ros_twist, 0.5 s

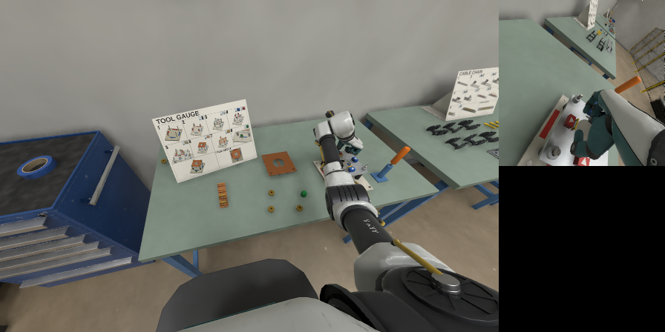R 531 -567 952, 2 0 -100, 0 -100 0, 21, tips 17 22 107, 17 72 108, 7 43 73, -10 42 61, -22 40 56. Base. Head -12 48. Camera 74 -22 1502, 65 -14 -75, -21 -98 0

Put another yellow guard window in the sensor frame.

twist: {linear: {x: -0.001, y: 0.000, z: 0.037}, angular: {x: 0.00, y: 0.00, z: 0.00}}
gripper: {position: 0.020}
thumb: {thumb_x: 0.000, thumb_y: 0.000, thumb_z: 0.000}
index: {index_x: 0.000, index_y: 0.000, index_z: 0.000}
middle: {middle_x: -0.002, middle_y: 0.000, middle_z: 0.002}
ring: {ring_x: 0.000, ring_y: 0.000, ring_z: 0.006}
little: {little_x: 0.000, little_y: 0.000, little_z: 0.003}
cmd_vel: {linear: {x: 0.000, y: 0.000}, angular: {z: 0.000}}
head: {pan: 0.00, tilt: 0.00}
